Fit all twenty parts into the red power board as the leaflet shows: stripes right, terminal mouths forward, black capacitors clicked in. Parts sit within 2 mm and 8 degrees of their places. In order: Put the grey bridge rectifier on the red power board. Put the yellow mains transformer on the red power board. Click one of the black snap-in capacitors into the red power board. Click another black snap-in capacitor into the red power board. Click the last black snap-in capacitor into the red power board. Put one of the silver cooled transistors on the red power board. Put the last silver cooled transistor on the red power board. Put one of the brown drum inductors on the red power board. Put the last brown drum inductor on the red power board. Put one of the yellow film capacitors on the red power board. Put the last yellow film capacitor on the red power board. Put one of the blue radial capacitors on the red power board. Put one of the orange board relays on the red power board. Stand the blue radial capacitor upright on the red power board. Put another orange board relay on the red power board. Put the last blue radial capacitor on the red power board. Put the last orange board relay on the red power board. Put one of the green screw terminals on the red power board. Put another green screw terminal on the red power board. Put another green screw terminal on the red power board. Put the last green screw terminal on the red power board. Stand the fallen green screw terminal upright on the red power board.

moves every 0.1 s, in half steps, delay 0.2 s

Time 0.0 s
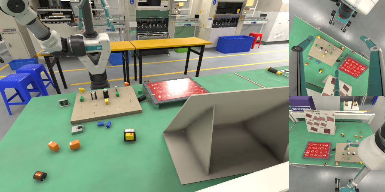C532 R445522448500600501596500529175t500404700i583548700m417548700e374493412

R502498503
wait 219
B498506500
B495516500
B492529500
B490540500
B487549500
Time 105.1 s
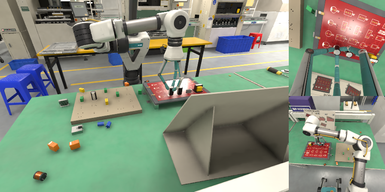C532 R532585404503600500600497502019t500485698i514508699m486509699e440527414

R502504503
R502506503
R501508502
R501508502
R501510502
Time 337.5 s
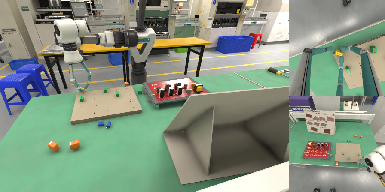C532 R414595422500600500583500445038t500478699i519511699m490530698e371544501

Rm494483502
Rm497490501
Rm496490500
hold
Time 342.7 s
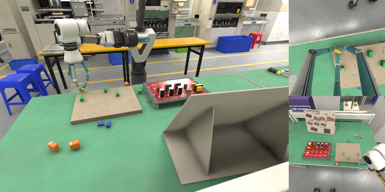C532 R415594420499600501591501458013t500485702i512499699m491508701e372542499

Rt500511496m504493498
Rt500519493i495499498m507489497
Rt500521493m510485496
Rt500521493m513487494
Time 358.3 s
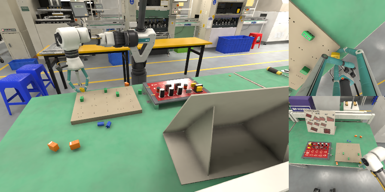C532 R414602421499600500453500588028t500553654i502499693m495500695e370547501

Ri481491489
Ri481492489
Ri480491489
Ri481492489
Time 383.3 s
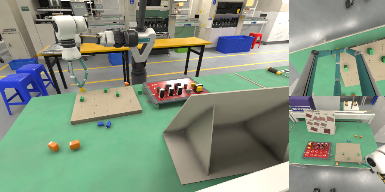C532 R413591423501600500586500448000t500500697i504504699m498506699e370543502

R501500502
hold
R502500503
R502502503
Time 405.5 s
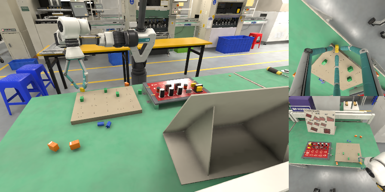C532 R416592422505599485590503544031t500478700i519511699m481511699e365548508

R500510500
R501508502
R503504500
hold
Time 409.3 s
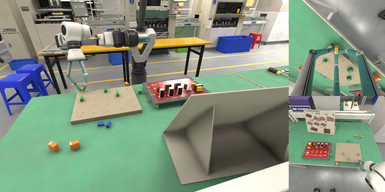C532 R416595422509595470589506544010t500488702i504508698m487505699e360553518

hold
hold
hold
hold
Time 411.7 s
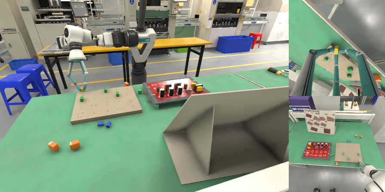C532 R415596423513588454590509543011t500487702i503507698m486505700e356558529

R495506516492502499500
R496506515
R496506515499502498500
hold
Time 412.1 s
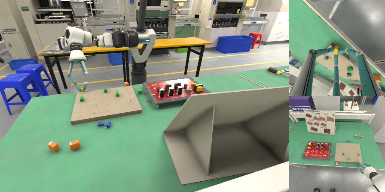C532 R415596423514585449590510543012t500487702i503507697m485506700e355560533

hold
hold
hold
hold
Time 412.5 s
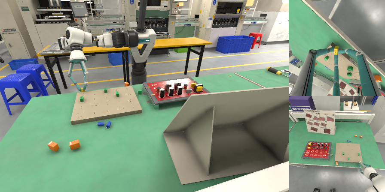C532 R415596423515584448590510542012t500487702i503507697m485506700e354561534

hold
hold
hold
hold
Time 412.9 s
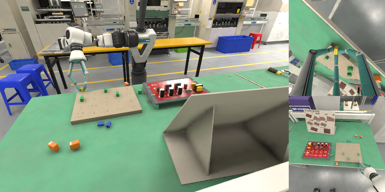C532 R415596423515584448590510542012t500487702i503507697m485506700e354561534

hold
hold
hold
hold
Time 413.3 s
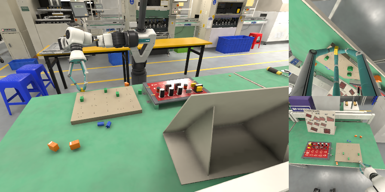C532 R415596423515584448590510542012t500487702i503507697m485506700e354561535

hold
hold
R497504512500500500500
R497506512497500500500
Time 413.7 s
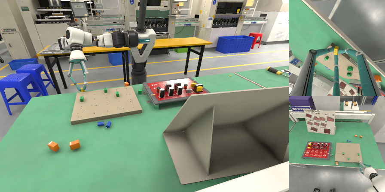C532 R415596423515584448590510542012t500487702i503507697m485506700e354561535

R497506512496500498500
R498508514496500498500
R496508515496502498500
R496508515494502499500
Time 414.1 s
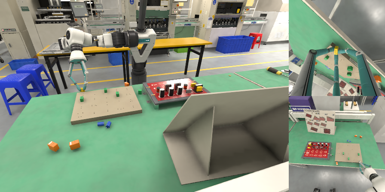C532 R415596423516583446590511543012t500487702i503507697m485506700e354561536

R496508515494502499500
R496508515494500499500
R496508515496500498500
R496508515496500498500
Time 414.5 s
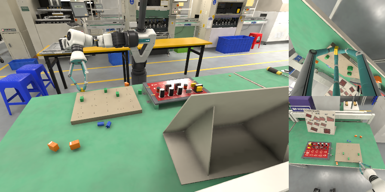C532 R415596423516580443590512542012t500487702i503507697m485506700e354562539

R496508515495502496500
R496508515495502496500
R496508515495502496500e497522522
R496508515496500498500e499522518
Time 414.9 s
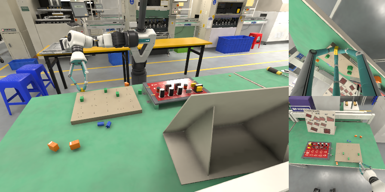C532 R415596424517578439590512542012t500486702i503507697m484506700e353563542

R496508515494500499500
R496508515494502499500
R496508515494502499500
R496508515495502496500
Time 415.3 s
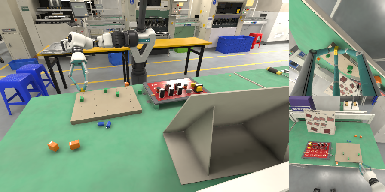C532 R415596424519575436590513541013t500486702i503507697m484506701e353566545

R495508516495502496500
R495508516495500496500
R496508515
hold
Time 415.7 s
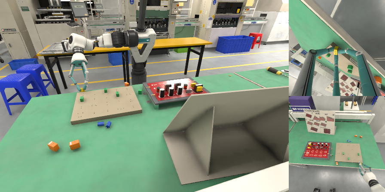C532 R415597424519572433591513540013t500486702i502507697m484506701e353567548

hold
R498506514503502500500
hold
hold
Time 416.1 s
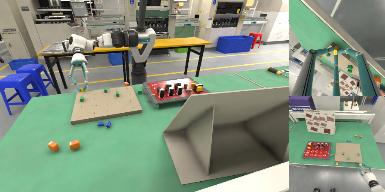C532 R415597424520570432590513541013t500486702i502507697m483506701e353568550

hold
hold
R497508512
hold
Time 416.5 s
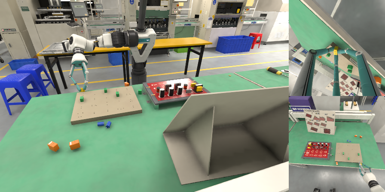C532 R415597424520570432590514540013t500486702i502506697m483506701e353568550

R495508514
R496508515
hold
R496510515
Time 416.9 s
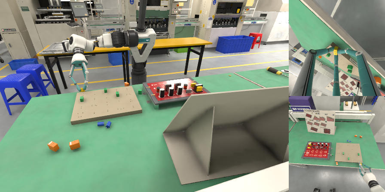C532 R415597424520570432590514540013t500486702i502507697m483507701e353568550

hold
hold
hold
hold
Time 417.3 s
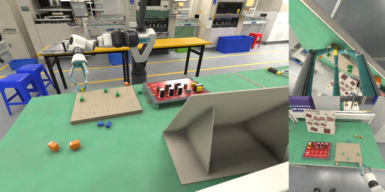C532 R415597424520570432590514540014t500485702i502506697m483507701e353568550

hold
hold
hold
hold
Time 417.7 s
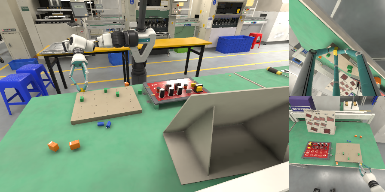C532 R415597424520570432590514540014t500485702i501506697m482507701e353568550

hold
hold
hold
hold
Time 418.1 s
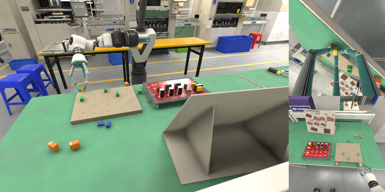C532 R415597424520570432590514540014t500485702i501506697m482507701e353568550

hold
hold
hold
hold
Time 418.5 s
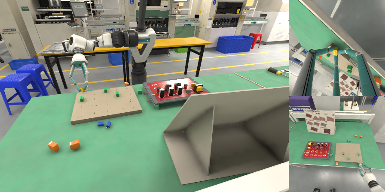C532 R415597424520570432590514540014t500485702i502506697m482507701e353568550

hold
hold
hold
hold
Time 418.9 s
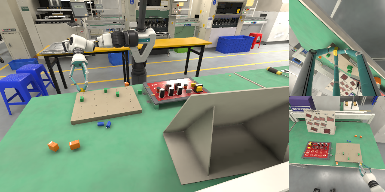C532 R415597424520570432590514540014t500485702i502506697m482507701e353568550

hold
hold
hold
hold
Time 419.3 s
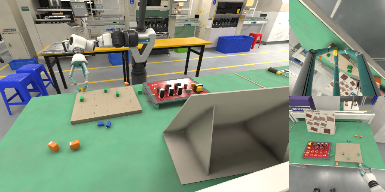C532 R415597424520570432590514540014t500485702i502506697m483508701e353568550

hold
hold
hold
hold
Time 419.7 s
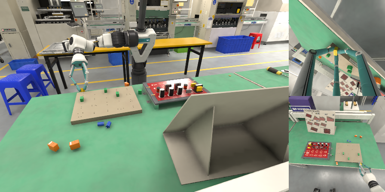C532 R415597424520570432590514540014t500485702i502506697m483508701e353568550

hold
hold
hold
hold
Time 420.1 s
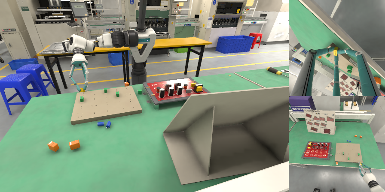C532 R415597424520570432590514540014t500485702i502506697m483508701e353568550

hold
hold
hold
hold
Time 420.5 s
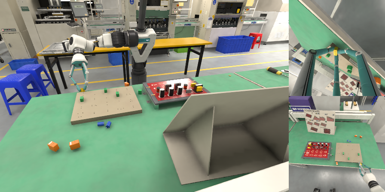C532 R415597424520570432590514540014t500485702i502506697m483508701e353568550

hold
hold
hold
hold
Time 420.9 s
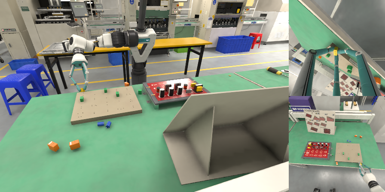C532 R415597424520570432590514540014t500485702i502506697m483508701e353568550

hold
hold
R498500507512506499500t500511497i496493498m513493496
R498494501520512497500t500500499i499500500m500500501
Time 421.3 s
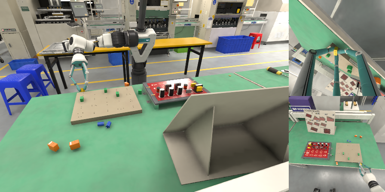C532 R415597424520570432590514540014t500485702i502506697m483508701e353568550

R499488496526516496500t500499500i501500500m499500500
R501484492529516496500t500499500i502500500m499500500
R503480490529516496500t500499500i502500500m499500499
R506480488525514497500t500497500i502500499m498500499
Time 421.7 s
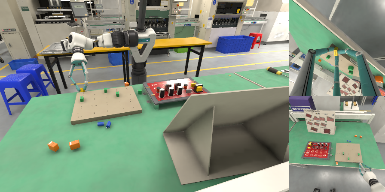C532 R414597424517576438593509536018t500483703i503508698m481510702e353566545

R504484492518510497500t500492499i509502500m495503499
Rt500494498i512502501m496503499
Rt500498498i513501501m500501499
Rt500502498i507500501m503499499
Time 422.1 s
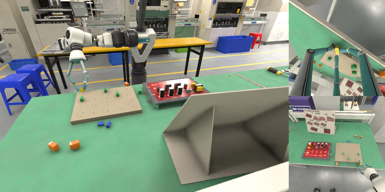C532 R415595423515584447595503530029t500478702i511510698m478511701e354562535

Ri501500500m504498499
Ri498500500
Rm502499500
hold
R504498502503500500500
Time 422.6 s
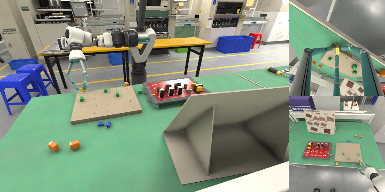C532 R415595423514584448595502530030t500479700i518511699m481510700e355561534

R507498502507498502500
R507498502508498501500
hold
hold
hold
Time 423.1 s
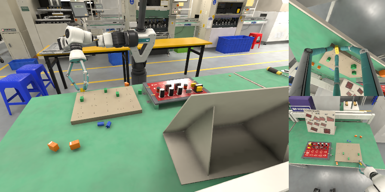C532 R415595423514586451595502531030t500479700i518511699m481510700e355560532

hold
Rt500517498i482489496m519489495
hold
Rt500517498i483490496m517490495
Rt500518496i481489493m520489492
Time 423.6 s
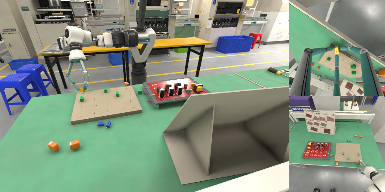C532 R415595423514586451595501531022t500482699i515509699m485508699e355560532

Rt500519495i481488492m521488491
Ri481487492
Rt500517494i481486491m519488491
Rm518488492
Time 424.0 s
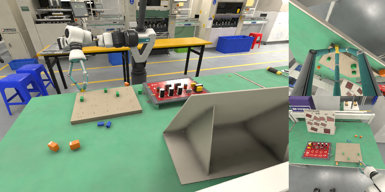C532 R415595423514586451595502531010t500490701i509507699m490506699e355560532

Rt500516495i482485491
hold
hold
R499502508497500500500
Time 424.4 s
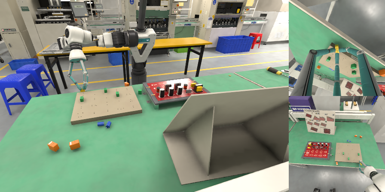C532 R416595423515586451595502531009t500490701i509508699m492506698e355560531

R498504511494502499500
R495508514492502499500
R496510515490502497500
R495512516490500497500
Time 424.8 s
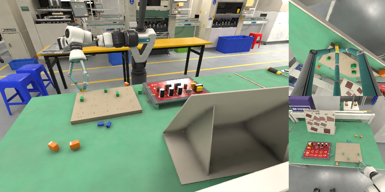C532 R416595423515585450595502531008t500490701i509508699m492505698e355560532

R496512518490500497500
R496514518493500498500
R496516518493500498500
R495516516496502498500
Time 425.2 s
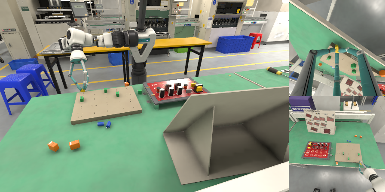C532 R416595423516581444595503531009t500489701i507508699m491506699e354562537

R495514516496502498500e498516521
hold
R495512514
R497512512502500499500
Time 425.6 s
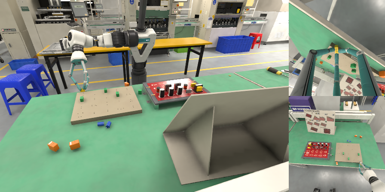C532 R415596424517578440595503531010t500488702i505508698m489506699e353564541

R497512512
R497512512502502499500
R497512512500502497500
hold
